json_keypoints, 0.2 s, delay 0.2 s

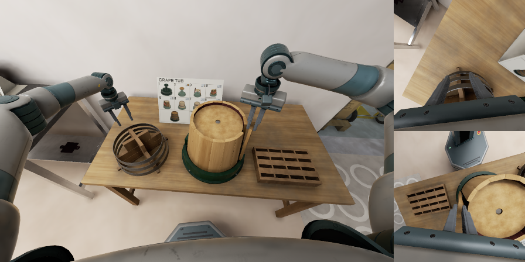R 493 -257 333, -3 -5 -100, 52 85 -6, 14. L 742 365 144, -4 -3 -100, 55 -84 0, 60. Base. Head -5 52. Camera 132 -6 786, 62 -5 -79, -8 -100 0
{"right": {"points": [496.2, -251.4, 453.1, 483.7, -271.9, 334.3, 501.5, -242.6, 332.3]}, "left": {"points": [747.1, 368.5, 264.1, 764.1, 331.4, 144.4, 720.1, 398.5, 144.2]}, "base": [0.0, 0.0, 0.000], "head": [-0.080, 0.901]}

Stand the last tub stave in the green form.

{"right": {"points": [506.5, -235.1, 433.0, 496.1, -251.9, 314.2, 506.7, -234.7, 312.5]}, "left": {"points": [747.2, 368.6, 263.9, 764.2, 331.6, 144.2, 720.2, 398.7, 144.0]}, "base": [0.1, 0.1, 0.000]}
